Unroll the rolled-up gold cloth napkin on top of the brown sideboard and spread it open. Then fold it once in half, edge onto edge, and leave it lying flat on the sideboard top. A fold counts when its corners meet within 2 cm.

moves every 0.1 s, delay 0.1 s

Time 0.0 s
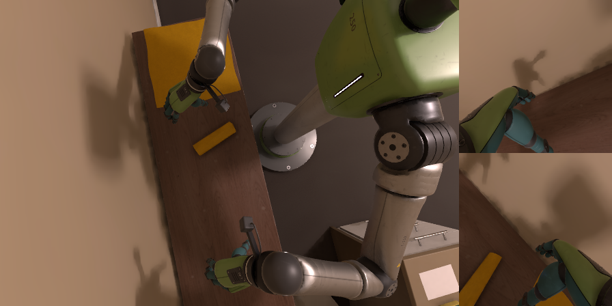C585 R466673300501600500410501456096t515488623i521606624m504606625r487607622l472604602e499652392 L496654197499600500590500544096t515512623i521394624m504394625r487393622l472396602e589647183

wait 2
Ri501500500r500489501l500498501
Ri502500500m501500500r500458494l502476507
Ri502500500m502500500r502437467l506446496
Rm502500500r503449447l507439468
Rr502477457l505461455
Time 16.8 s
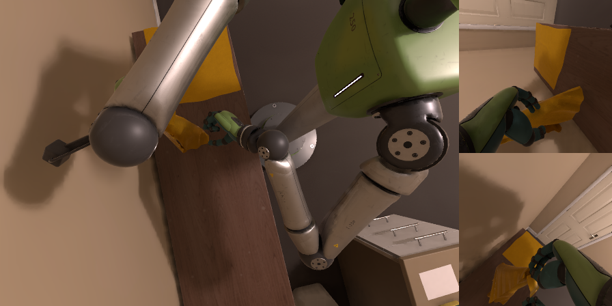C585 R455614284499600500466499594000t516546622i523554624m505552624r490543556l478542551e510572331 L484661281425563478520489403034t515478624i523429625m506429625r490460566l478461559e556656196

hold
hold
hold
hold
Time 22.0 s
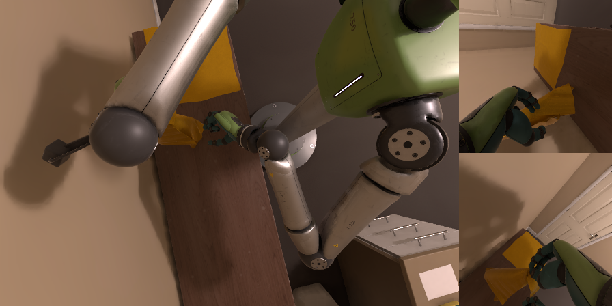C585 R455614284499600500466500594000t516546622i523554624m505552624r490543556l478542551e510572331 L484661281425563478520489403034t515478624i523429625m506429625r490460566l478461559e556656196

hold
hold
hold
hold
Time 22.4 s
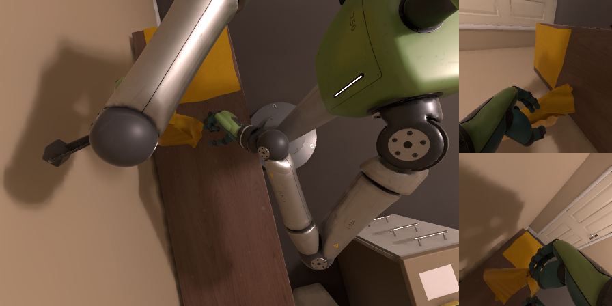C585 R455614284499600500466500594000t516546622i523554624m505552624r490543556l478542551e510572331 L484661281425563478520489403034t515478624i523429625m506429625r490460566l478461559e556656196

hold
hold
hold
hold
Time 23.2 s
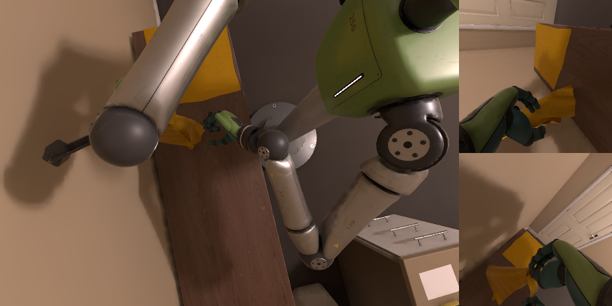C585 R455614284499600500466500594000t516546622i523554624m505552624r490543556l478542551e510572331 L484661281425563478520489403034t515478624i523429625m506429625r490460566l478461559e556656196

hold
hold
hold
hold
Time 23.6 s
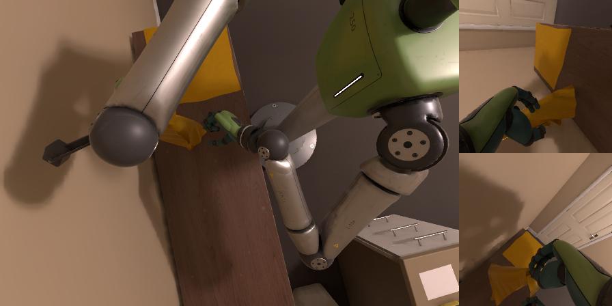C585 R455614284499600500466500594000t516546622i523554624m505552624r490543556l478542551e510572331 L484661281425563478520489403034t515478624i523429625m506429625r490460566l478461559e556656196

hold
hold
hold
hold
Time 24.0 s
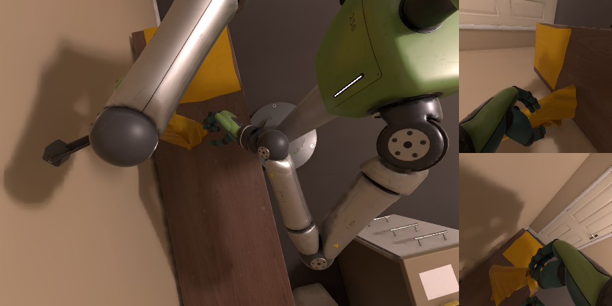C585 R455614284499600500466500594000t516546622i523554624m505552624r490543556l478542551e510572331 L484661281425563478520489403034t515478624i523429625m506429625r490460566l478461559e556656196

hold
L496504498499504502500m500499500
L491509495499509503500t500498500i500501500m500501500
L487514493498514503500t500496500i500502500
L484516491497517504500t500498500
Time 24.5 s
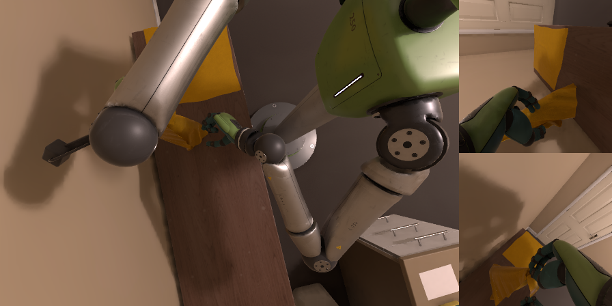C585 R455614284499600500466500594000t516546622i523554624m505552624r490543556l478542551e510572331 L481663280422560484511488401033t515477624i523429625m506429625r490460566l478461559e560653193

L483517490497518505500t500498500
L483516490497517505500t501493498i500504499m500504499r500500498l501500498
L486512492498514504500t500501500i501500500m500499500r500500501l501500500
L490509494499510503500t500497500i500502500m500501500r499500500
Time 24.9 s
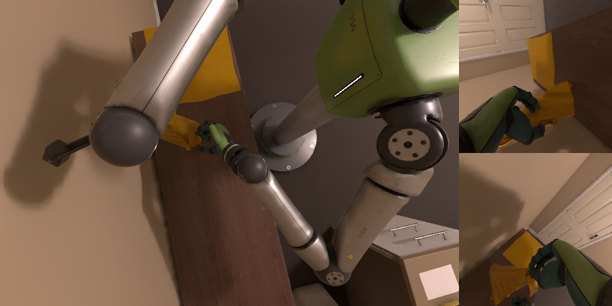C585 R455614284499600500466500594000t516546622i523554624m505552624r490543556l478542551e510572331 L473671276416554504485483403024t516471623i523433625m506431624r490460565l479461558e563648188

L495505496499505501500t499503501i500499501m500500501r500500501l500500501
Lt500499500i500501500m500501500
Lt500502500i500499500m500501500
hold
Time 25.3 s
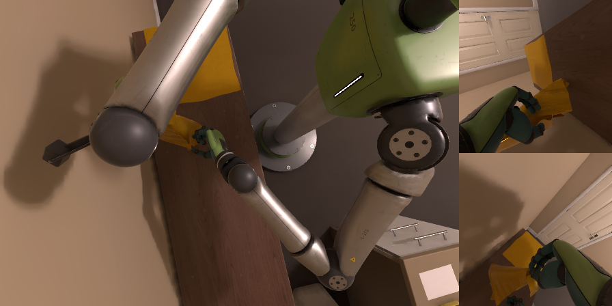C585 R455614284499600500466499594000t516546622i523554624m505552624r490543556l478542551e510572331 L472672275415553507481482403026t515473624i524433625m506431625r490460566l479461559e563647188

hold
hold
hold
hold
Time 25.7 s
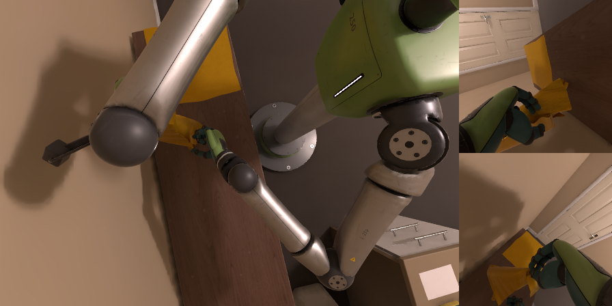C585 R455614284499600500466500594000t516546622i523554624m505552624r490543556l478542551e510572331 L472672275416553507481482403028t515474624i524432625m506432625r490460566l479461559e563647188

hold
hold
hold
hold
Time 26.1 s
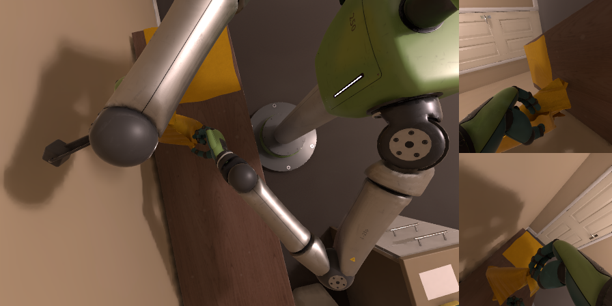C585 R455614284499600500466500594000t516546622i523554624m505552624r490543556l478542551e510572331 L472672275416553507481482403028t515474624i524432625m506432625r490460566l479461559e563647188

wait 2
L499503501t500501500
L499506503i500499500m500499500
L499509504
L498510504
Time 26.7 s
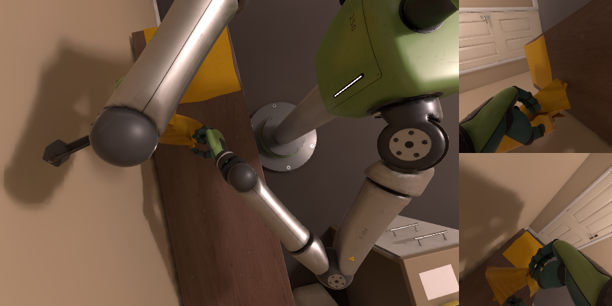C585 R455614284499600500466499594000t516546622i523554624m505552624r490543556l478542551e510572331 L471674276415553507481482403029t515475624i524431625m506431625r490460566l479461559e563648189

L496510503
L493508503m500499500
L490506502t500496500i500502500m500501500
L489504501t500499500
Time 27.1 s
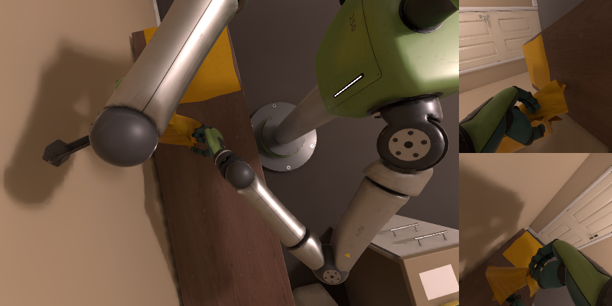C585 R455614284499600500466499594000t516546622i523554624m505552624r490543556l478542551e510572331 L469678278416553507481482403029t515475624i524431625m506430625r490460566l479461559e560650191

L491502500t500497500
L494501500t500501500
L497501500
hold
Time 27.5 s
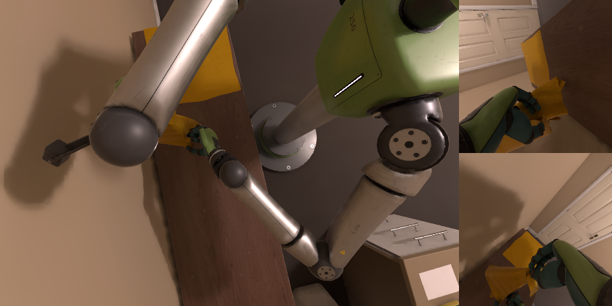C585 R455614284499600500466499594000t516546622i523554624m505552624r490543556l478542551e510572331 L465679278416553507481482403026t515473624i524433625m506432625r490460566l479461559e559651192

L500500500
hold
hold
hold
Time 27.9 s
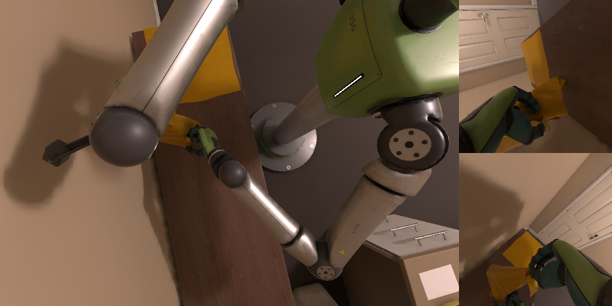C585 R455614284499600500466499594000t516546622i523554624m505552624r490543556l478542551e510572331 L465679278415553507481482403027t515474624i524433625m506432625r490460566l479461559e559651192

hold
hold
hold
L497498500m500499500
L494497499t501494499i500503499m500502499r500500499l500500499
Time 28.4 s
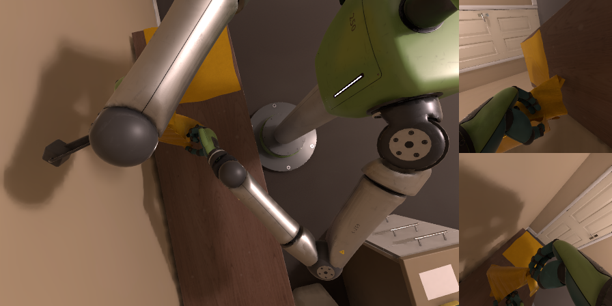C585 R455614284499600500466499594000t516546622i523554624m505552624r490543556l478542551e510572331 L465678278415553507481482403027t515474624i524433625m506432625r490460566l479461559e558651192

L495498499t501488497i499506498m500506498r500500497l500500497
Lt501484496i499508498m500508498l501500497
R500500500 Li499506499r500500497
Lt501493498i500505499m500504499r500500497l501499498
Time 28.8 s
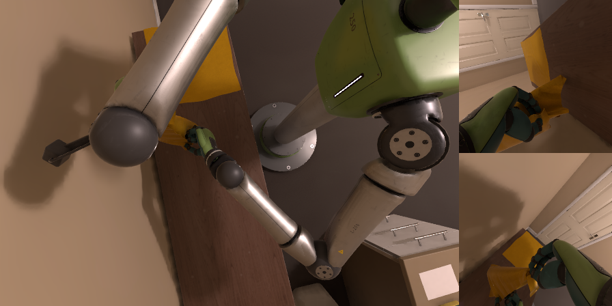C585 R455614284499600500466499594000t516546622i523554624m505552624r490543556l478542551e510572331 L464678278415553507481482403003t516458620i522441623m506439623r490460562l479461556e558651192

Lt500496499m500503500l500500498
Li500503500m500503500r500500497l500500498
Lt500497500i500503500m500503500r500500497l500500498
Lt500497500i500503500m500503500l500499498
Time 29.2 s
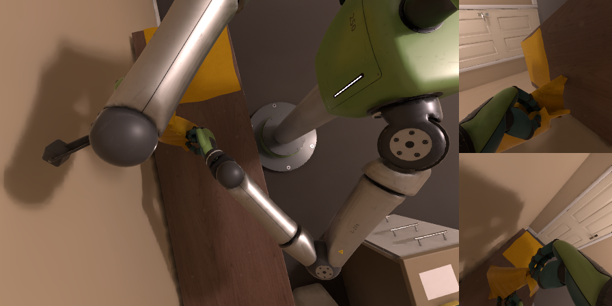C585 R455614284499600500466500594000t516546622i523554624m505552624r490543556l478542551e510572331 L464678278415553507481482403000t516456620i523443623m506442623r491460559l479461554e558651192

Lt500496499i500504499m500503499r499499498l500499498
Lt501495498i499505499m500503499
Lm500503499r500499498l500499499
Lr500499499l500499499
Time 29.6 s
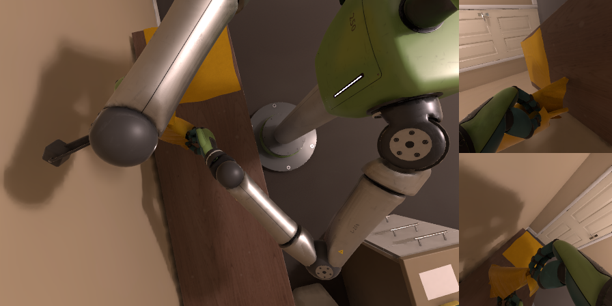C585 R455614284499600500466500594000t516546622i523554624m505552624r490543556l478542551e510572331 L464678278415553507481482403000t516456621i523445624m506444623r490459557l478459551e558651192

Lt501494498m500503499r500499499
Li499505498r500499499l500499499
Lr500499499
Lt501493498m500503499r500499499
L500499499
L503497495m500504499
L508495491
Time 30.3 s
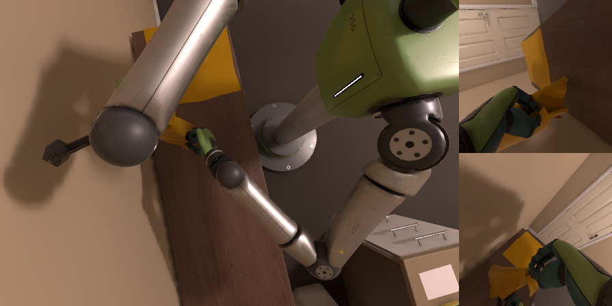C585 R455614284500600500466500594000t516546622i523554624m505552624r490543556l478542551e510572331 L465677276415553507481482403000t516456621i523444624m506444623r490457556l478458551e558650192

L512493486i499506498
L514491483t501493497
L514491482
L514491483500501500500
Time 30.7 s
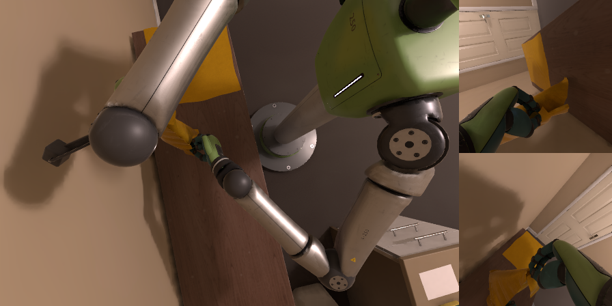C585 R455614284499600500466500594000t516546622i523554624m505552624r490543556l478542551e510572331 L471673269415553507481482403000t516456621i523444624m506444624r490457556l478458551e565645186

L511493486i499506498
L508495490
L504498495
L501499499t501492497m499504498
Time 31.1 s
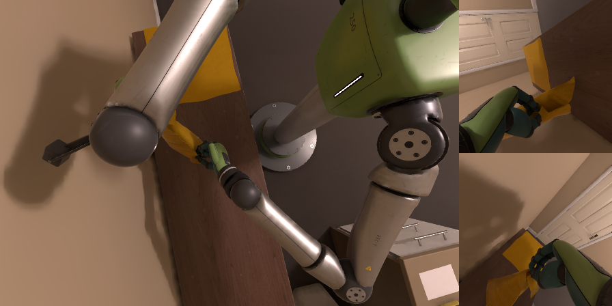C585 R455614284499600500466500594000t516546622i523554624m505552624r490543556l478542551e510572331 L474672265415553508480482404000t516456621i523445624m506445624r490457556l478458551e571641183

hold
Li499506498
hold
hold
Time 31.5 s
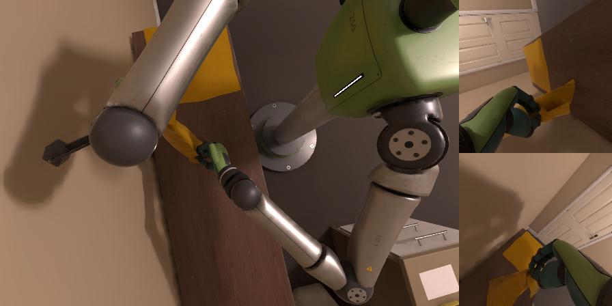C585 R455614284499600500466500594000t516546622i523554624m505552624r490543556l478542551e510572331 L473671265416553508480482404000t516456621i523445624m505445623r490457556l478458551e570641183

hold
hold
hold
hold
hold
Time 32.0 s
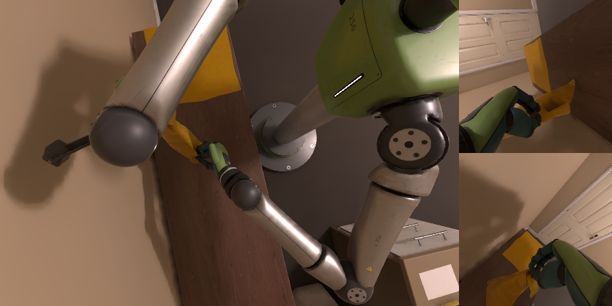C585 R455614284499600500466500594000t516546622i523554624m505552624r490543556l478542551e510572331 L473671265416553508480482404000t516456621i523445624m505445623r490457556l478458551e570641183

hold
hold
hold
hold
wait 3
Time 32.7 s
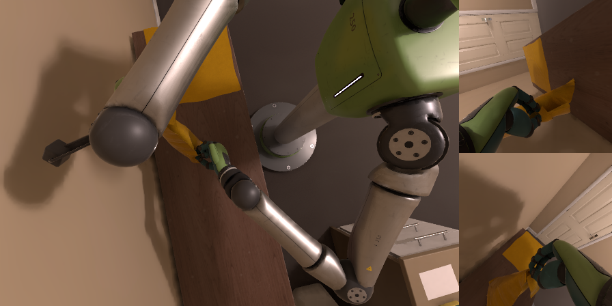C585 R455614284499600500466499594000t516546622i523554624m505552624r490543556l478542551e510572331 L473671265416553508480482404000t516456621i523445624m505445623r490457556l478458551e570641183

hold
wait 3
L497502502
L494505506
L492507509
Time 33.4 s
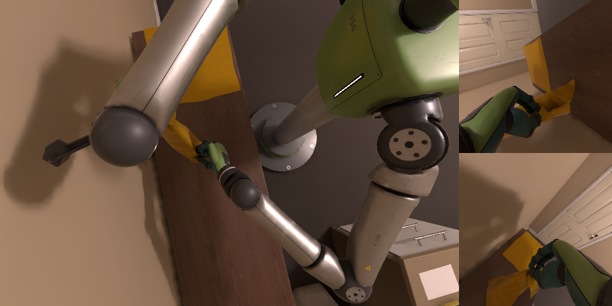C585 R455614284499600500466499594000t516546622i523554624m505552624r490543556l478542551e510572331 L472673267416553508480482404000t516456621i523445624m505445623r490457556l478458551e569642184

L490508511
L489508512
L489508512
L491506509
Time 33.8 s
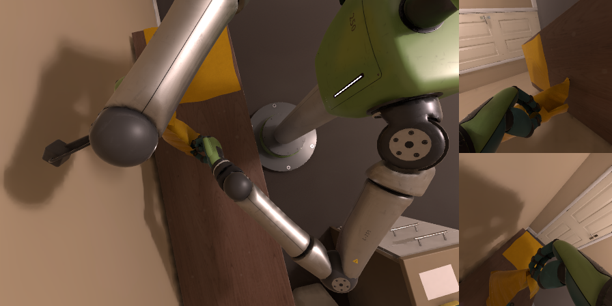C585 R455614284499600500466499594000t516546622i523554624m505552624r490543556l478542551e510572331 L467676272416553508480482404000t516456621i523445624m505445623r490457556l478458551e563647188

L494504507
hold
hold
L500500500t500497499i500503499m500502500r500501502l500501501
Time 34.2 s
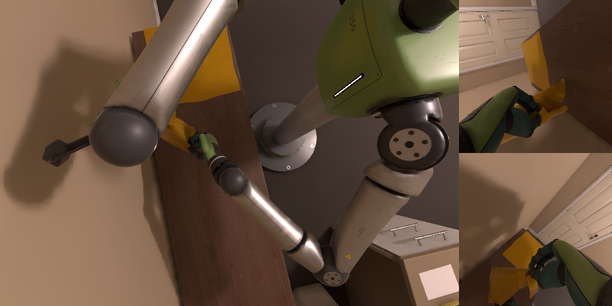C585 R455614284499600500466499594000t516546622i523554624m505552624r490543556l478542551e510572331 L466677273416553508480482404000t516456621i523445624m505445623r490457556l478458551e561648189

Lt500505501i501498500m501497501r500502506l501502505
Lt499511503i501494501m501494502r500503507l500501506
Lt499512503i500493501m501493502r500501507l501502507
Li500495501m500496501
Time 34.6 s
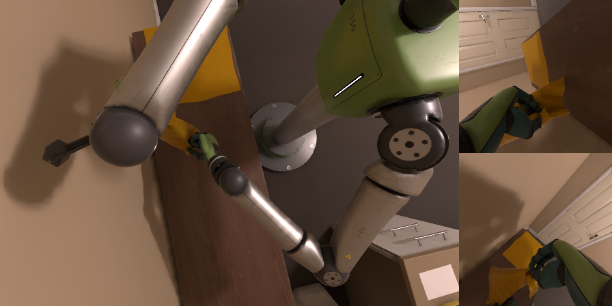C585 R455614284499600500466499594000t516546622i523554624m505552624r490543556l478542551e510572331 L466677273416553508480482404013t515467624i524439625m506439626r490460564l479461558e561648190

Lr500499503
Lt500501500l500500501
hold
hold
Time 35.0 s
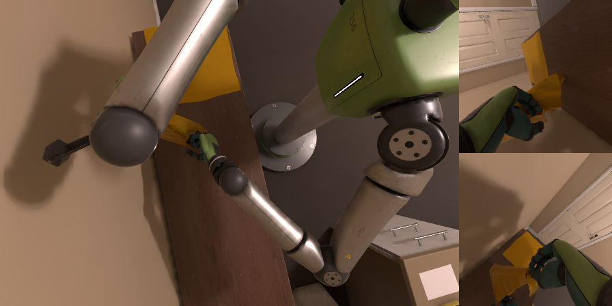C585 R455614284499600500466500594000t516546622i523554624m505552624r490543556l478542551e510572331 L466677273416553508480482404015t515468624i524438626m506438625r490459566l479461559e561648190

hold
hold
hold
hold
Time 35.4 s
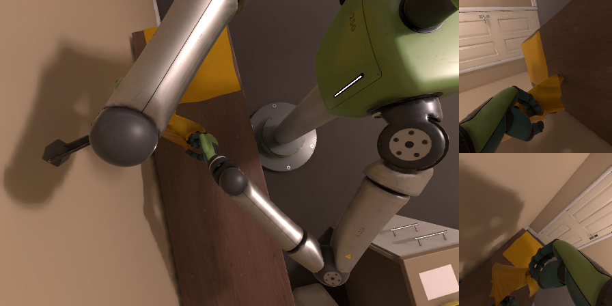C585 R455614284499600500466500594000t516546622i523554624m505552624r490543556l478542551e510572331 L466677273416553508480482404015t515468624i524438626m506438625r490459566l479461560e561648190

hold
hold
hold
hold
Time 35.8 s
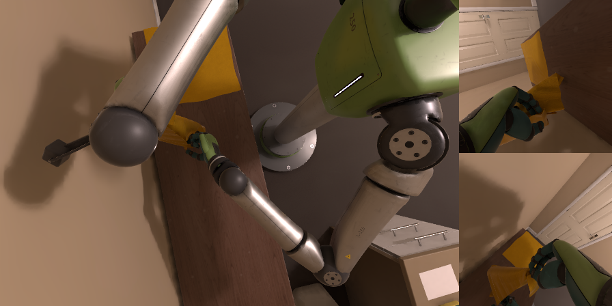C585 R455614284499600500466500594000t516546622i523554624m505552624r490543556l478542551e510572331 L466677273416553508480482404015t515468624i524438626m506438625r490459566l479461560e561648190

hold
hold
hold
hold
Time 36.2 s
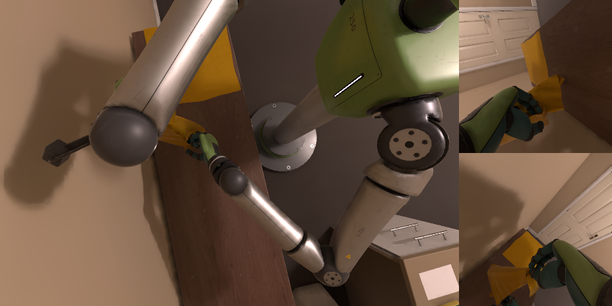C585 R455614284499600500466500594000t516546622i523554624m505552624r490543556l478542551e510572331 L466677273416553508480482404015t515468624i524438626m506438625r490459566l479461560e561648190

hold
hold
hold
hold
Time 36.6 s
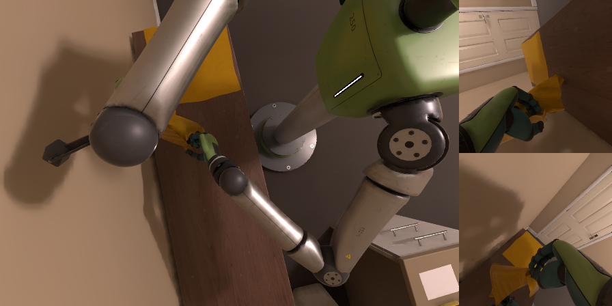C585 R455614284499600500466499594000t516546622i523554624m505552624r490543556l478542551e510572331 L466677273416553508480482404015t515468624i524438626m506438625r490459566l479461560e561648190

hold
L500498497
L499496495t500497500i500503500m500503500
L499497496t500495500i500506500m500505500
Lt500495500m500505500
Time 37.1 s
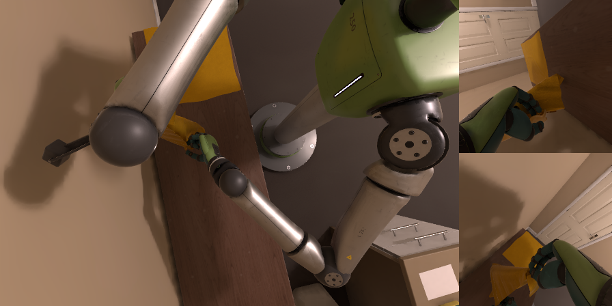C585 R455614284499600500466499594000t516546622i523554624m505552624r490543556l478542551e510572331 L466676272415553508480482404013t515467624i524439626m506440626r490459566l479461560e562648189

Lt500495500i500506500m500506500
Lt500495500i500506500m500506500
Lt500495500i500506500m500506500
Lt500495500i500507499m500506500
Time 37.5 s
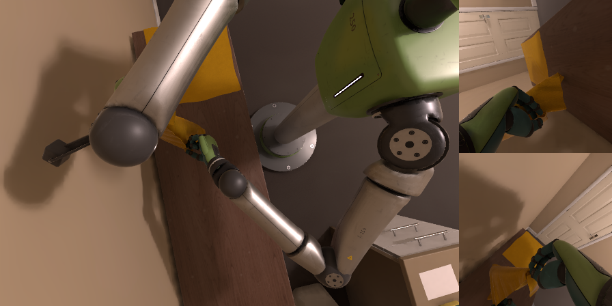C585 R455614284499600500466500594000t516546622i523554624m505552624r490543556l478542551e510572331 L466676272415553508480482404000t515461625i524447626m506447626r490459566l479461560e562647189

Lt500494499i500506498m500506499
Lt500493499
Lt500494498i499503499
Lt501487495i497506498m499507496r500500498l500500498
Lt502481492i496509496m499510494r500500497l501500497
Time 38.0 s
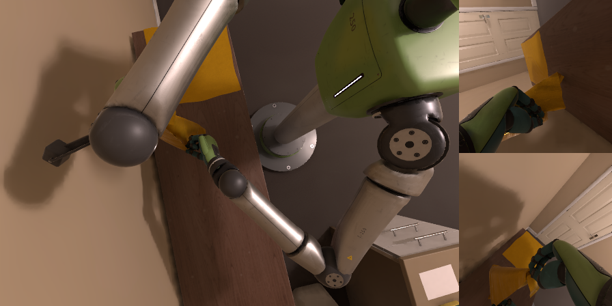C585 R455614284499600500466500594000t516546622i523554624m505552624r490543556l478542551e510572331 L466676272416553508480482404000t515461626i525450625m507450627r490459566l479461560e562648189

Lt502479492i497509496m499511494
Lr500500497l501499497
Lm497510494r500500497
Ll500500498
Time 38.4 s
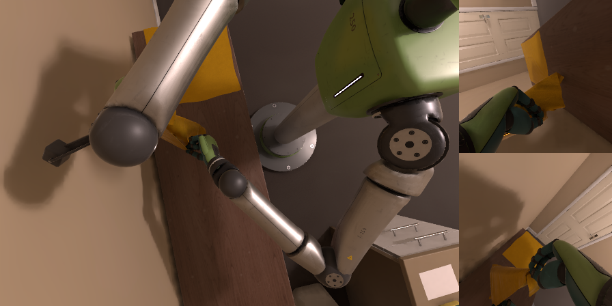C585 R455614284499600500466500594000t516546622i523554624m505552624r490543556l478542551e510572331 L466676272416553508480482404000t516460625i525451625m509450627r490459562l479460556e562648189

Lr500500497l500500498
L501500499l500500498
L503498496r499499497l500499498
L507495492l500499498
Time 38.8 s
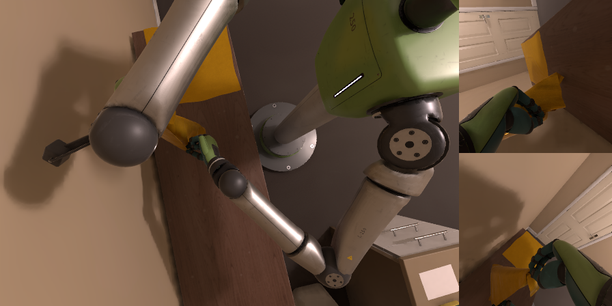C585 R455614284499600500466500594000t516546622i523554624m505552624r490543556l478542551e510572331 L466676272416553508480482404000t516460625i525451625m509450626r491460559l479460553e562647188

L511491486
L514489483r500499498l500499499
L513490484l500499499
L509493488r500499499
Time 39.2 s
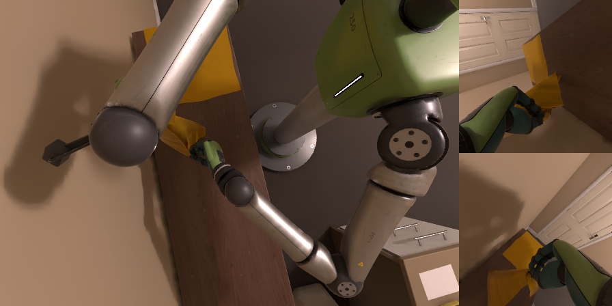C585 R455614284499600500466500594000t516546622i523554624m505552624r490543556l478542551e510572331 L471672265415553508480482404000t516460625i525451625m509450626r490458557l478459551e570641184

L505496494r500499499
hold
hold
hold
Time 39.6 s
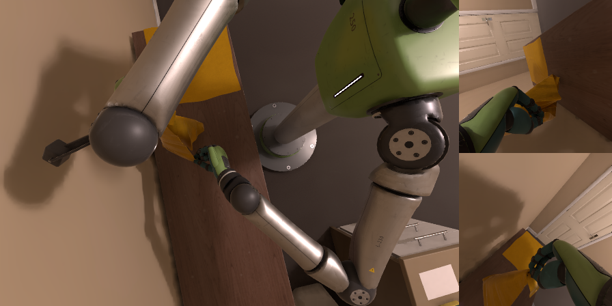C585 R455614284499600500466500594000t516546622i523554624m505552624r490543556l478542551e510572331 L473671263416553508480482404000t516460625i525451625m509450626r490457556l478458551e571640183

hold
hold
hold
hold
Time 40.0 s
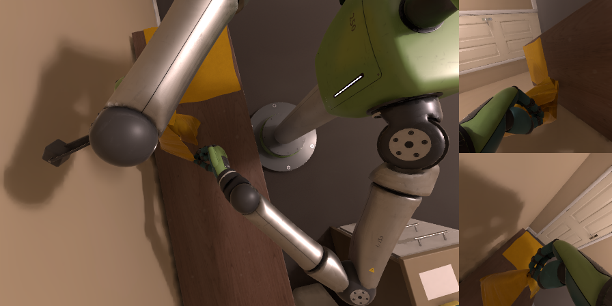C585 R455614284499600500466500594000t516546622i523554624m505552624r490543556l478542551e510572331 L473671263416553508480482404000t516460625i525451625m509450626r490457556l478458551e571640183

hold
hold
hold
hold
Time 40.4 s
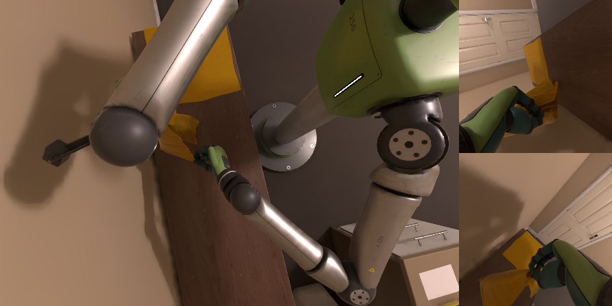C585 R455614284499600500466500594000t516546622i523554624m505552624r490543556l478542551e510572331 L473671263416553508480482404000t516460625i525451625m509450626r490457556l478458551e571640183

hold
hold
hold
hold
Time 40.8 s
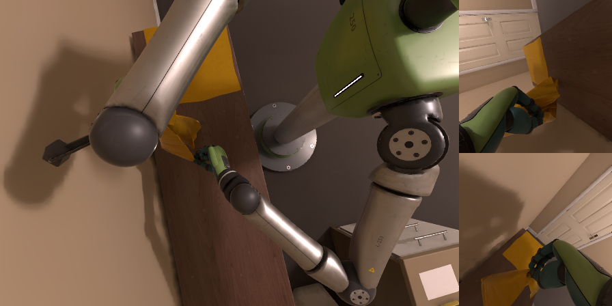C585 R455614284499600500466499594000t516546622i523554624m505552624r490543556l478542551e510572331 L473671263416553508480482404000t516460625i525451625m509450626r490457556l478458551e571640183

hold
hold
hold
hold
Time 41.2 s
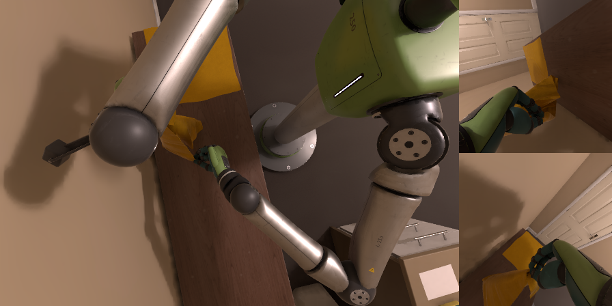C585 R455614284499600500466499594000t516546622i523554624m505552624r490543556l478542551e510572331 L473671263416553508480482404000t516460625i525451625m509450626r490457556l478458551e571640183

hold
hold
hold
hold
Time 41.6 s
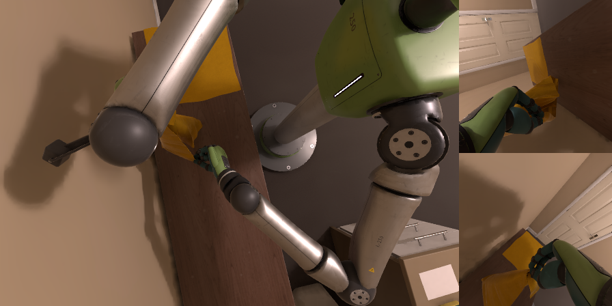C585 R455614284499600500466499594000t516546622i523554624m505552624r490543556l478542551e510572331 L473671263416553508480482404000t516460625i525451625m508450626r490457556l478458551e571640183

hold
hold
hold
hold
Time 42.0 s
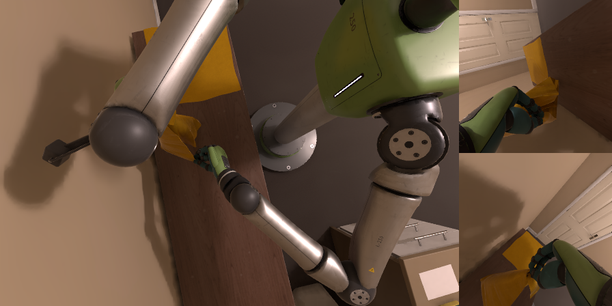C585 R455614284499600500466500594000t516546622i523554624m505552624r490543556l478542551e510572331 L473671263416553508480482404000t516460625i525451625m508450626r490457556l478458551e571640183

hold
hold
hold
hold
hold
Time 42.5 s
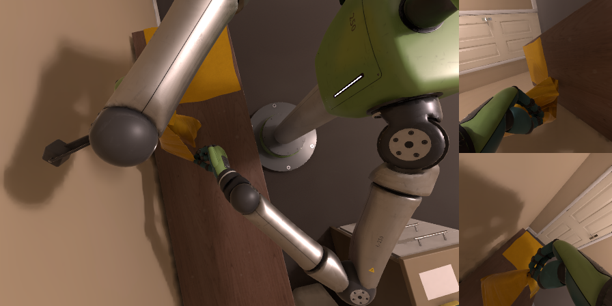C585 R455614284499600500466500594000t516546622i523554624m505552624r490543556l478542551e510572331 L473671263416553508480482404000t516460625i525451625m508450626r490457556l478458551e571640183

hold
hold
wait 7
R499500501500498500500 L500497497501496499500
R499500502500495500500 L500493494503492497500
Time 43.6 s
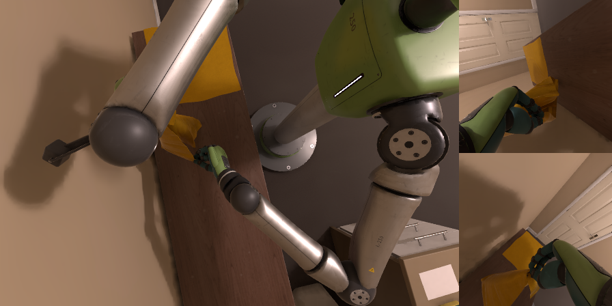C585 R455614284499600500465500594000t516546622i523554624m505552624r490543556l478542551e510571332 L473670262416553506482483403000t516460625i525451625m508450626r490457556l478458551e571640183

R498500504500492500500e493496515 L500489493504488495500
R497500505500489500500e490498519 L499487491505485494500
R497500505500489499500e489500519 L498487490505484494500
R498499504500489500500e489501519 L499486490505483494500
